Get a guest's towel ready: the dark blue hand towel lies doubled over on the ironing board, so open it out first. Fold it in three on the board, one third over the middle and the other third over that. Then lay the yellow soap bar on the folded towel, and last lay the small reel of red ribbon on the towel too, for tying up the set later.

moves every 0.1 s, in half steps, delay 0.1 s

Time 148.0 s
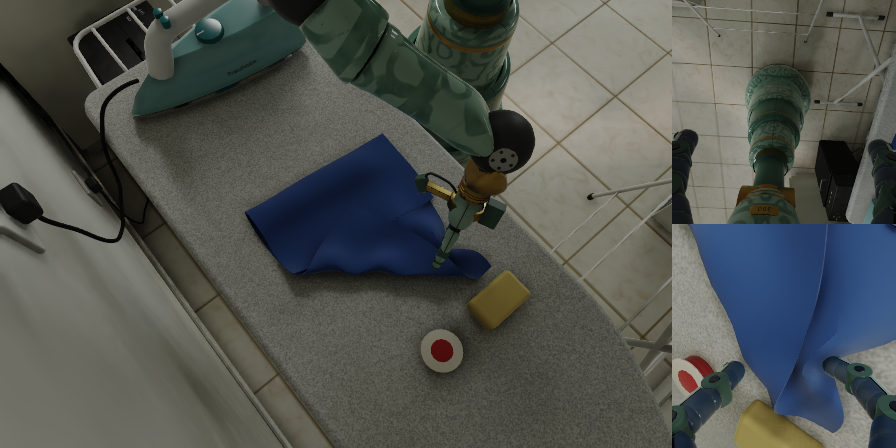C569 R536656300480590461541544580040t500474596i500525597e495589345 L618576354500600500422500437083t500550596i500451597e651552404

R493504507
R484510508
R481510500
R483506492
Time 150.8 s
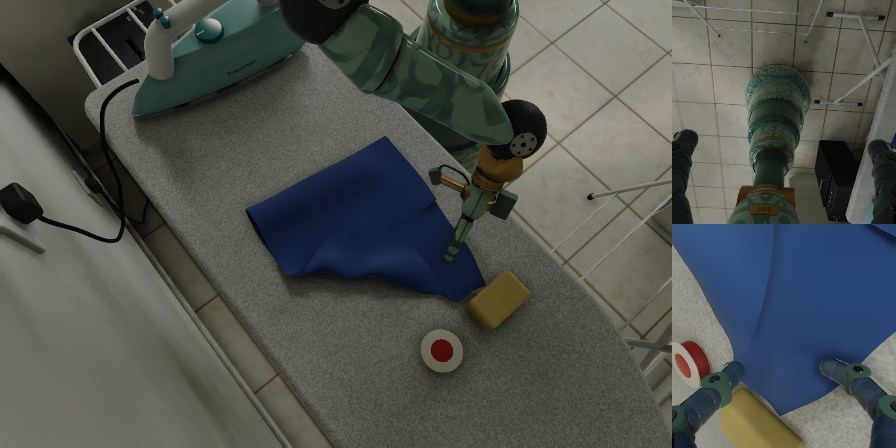C569 R540659302474583450537556574038t500474596i500523596e498595344 L618576354500600500422500437083t500550596i500451597e651552404

hold
Ri500507501
hold
R498496504i500508501
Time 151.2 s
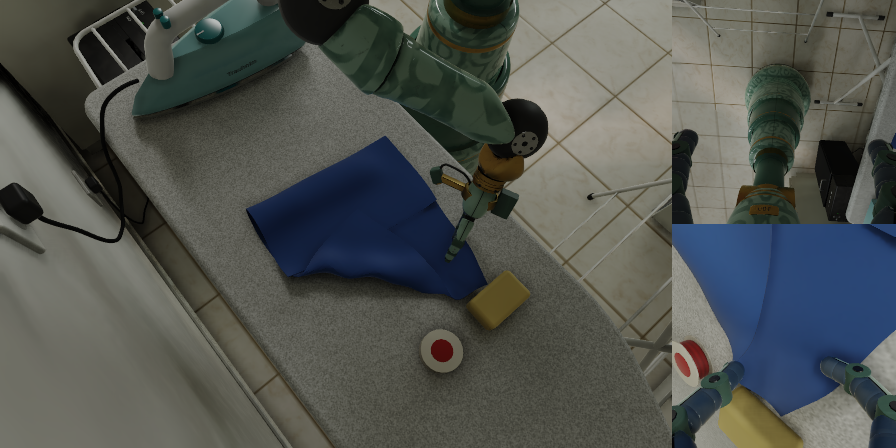C569 R540658302474583450537556574039t500474596i500524597e498594344 L618576354500600500422500437083t500550596i500451597e651552404

R486482507500498500500
R469468511500494500500
R451470513502484499500i500501500
R439482516503476498500i500496499
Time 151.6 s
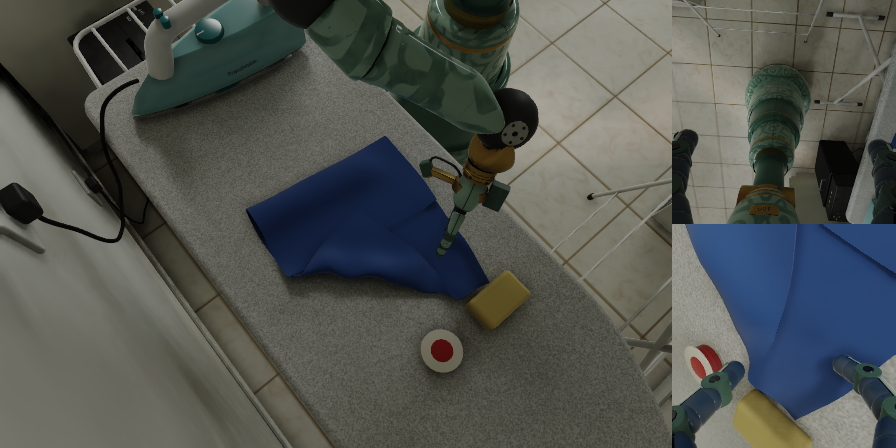C569 R534654304478583449533556576046t500474596i500531597e493586346 L618576354500600500422500437083t500550596i500451597e651552404

R433488515503474498500i500495499
R433492515504474499500
R437496513504476499500i500498500
R440500511502482499500
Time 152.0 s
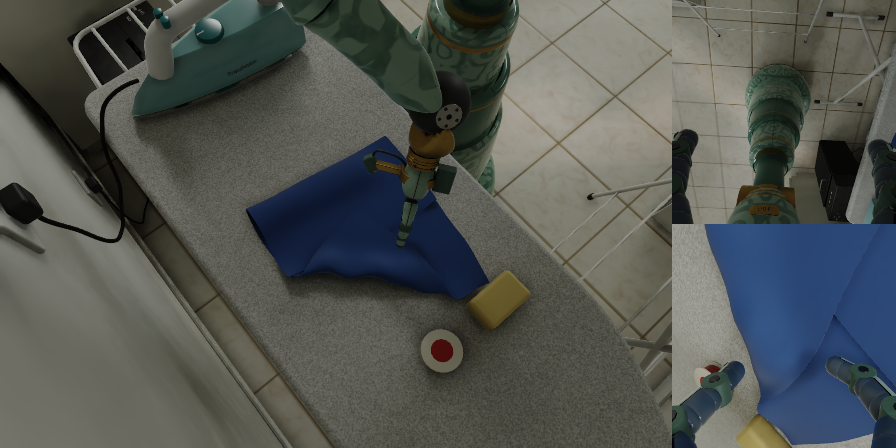C569 R520653306489585449518553583041t500474596i500526597e487570350 L618576354500600500422500437083t500550596i500451597e651552404

R451506506502490499500
R468512502
R484508501
R495502503
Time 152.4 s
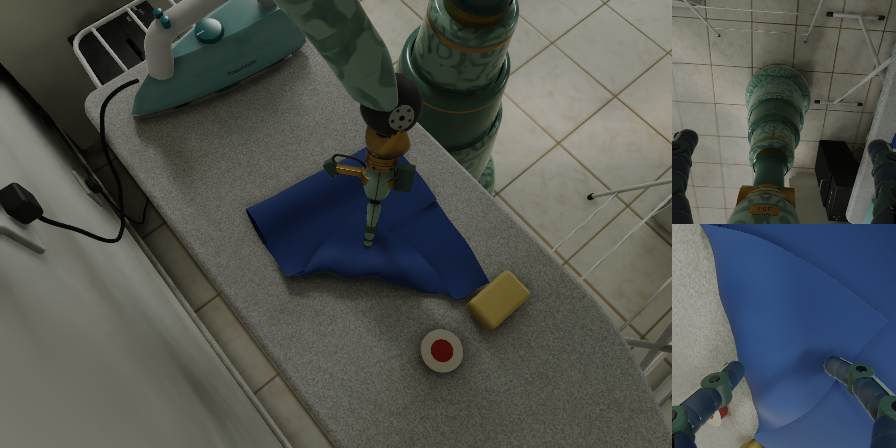C569 R512655306491586449514552584041t500474596i500526597e487567352 L618576353500600500422500437083t500550596i500451597e651552404

hold
hold
R496502505
R490506507
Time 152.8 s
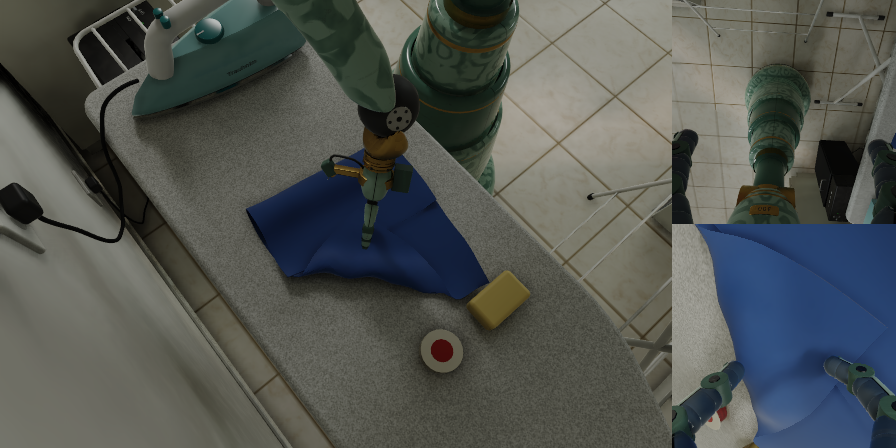C569 R512655306491585449515552584041t500474596i500526597e487567352 L618576354500600500422500437083t500550596i500451597e651552404

R488508508
R490508507
R493510504
R496510501
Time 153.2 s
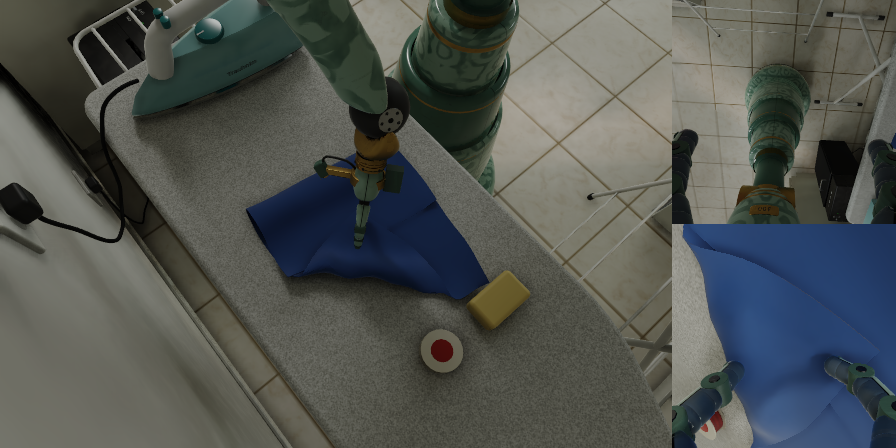C569 R510657307491585449515552584041t500474596i500526597e486568352 L618576354500600500422500437083t500550596i500451597e651552404

R497506492
R496502483
R496500476
R496500472
